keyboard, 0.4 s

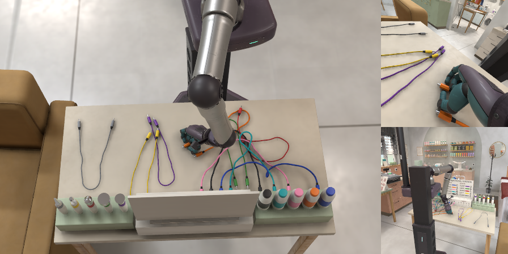R -39 1785 799, -32 93 -20, -53 0 85, 12, tips 17 28 106, 17 66 108, 6 43 74, -10 41 66, -21 39 59. Base. Camera 2581, -1 90 44, 100 1 0

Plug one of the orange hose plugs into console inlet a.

> x6 thumb -1 5 0 index 0 -5 0
